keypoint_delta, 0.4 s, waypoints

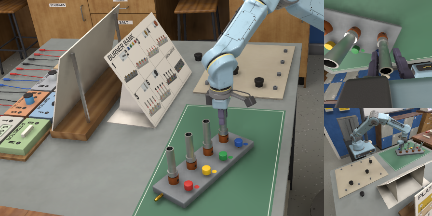R 100 751 1134, 0 100 0, 32 0 95, 31. Base. Camera 860, -6 52 85, 99 11 0

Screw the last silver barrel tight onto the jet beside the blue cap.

R507500500523501498477501502 B500500500
